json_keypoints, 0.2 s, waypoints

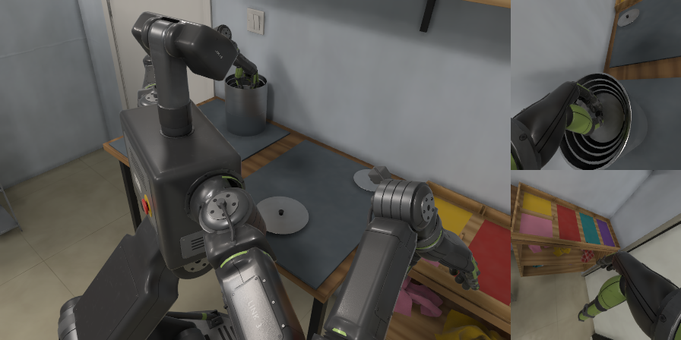R 311 -427 1071, 0 0 -100, 96 -29 0, 96, tips 15 -12 123, 21 106 124, 4 106 125, -13 107 122, -28 104 102. L 471 586 973, -4 4 -100, -84 53 5, 12, tips 15 -34 124, 24 -60 126, 6 -62 125, -10 -41 61, -22 -40 57. Base. Camera -167 -668 1611, 39 71 -59, 88 -47 2
{"right": {"points": [310.7, -427.0, 1190.5, 255.2, -409.7, 1070.6, 366.0, -443.9, 1070.4], "thumb": [15.0, -12.0, 123.1], "index": [21.1, 105.6, 124.2], "middle": [4.0, 106.2, 125.3], "ring": [-12.5, 106.7, 121.6], "little": [-28.1, 104.4, 102.2]}, "left": {"points": [475.7, 581.4, 1092.7, 458.0, 594.8, 973.7, 484.7, 578.0, 972.1], "thumb": [14.9, -34.4, 124.0], "index": [23.8, -59.9, 125.9], "middle": [6.2, -62.1, 125.1], "ring": [-10.1, -40.8, 60.9], "little": [-21.5, -39.6, 56.8]}, "base": [0.0, 0.0, 0.000]}

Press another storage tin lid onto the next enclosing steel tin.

{"right": {"points": [310.8, -427.2, 1190.4, 255.4, -409.8, 1070.5, 366.2, -443.9, 1070.4]}, "left": {"points": [475.7, 581.6, 1092.4, 454.7, 597.1, 973.6, 488.2, 575.9, 971.6], "thumb": [14.7, -29.6, 124.1], "index": [23.2, -64.1, 125.3], "middle": [6.2, -63.8, 125.2], "ring": [-10.1, -40.4, 65.6], "little": [-21.6, -39.7, 58.4]}, "base": [-0.2, 0.1, 0.000]}
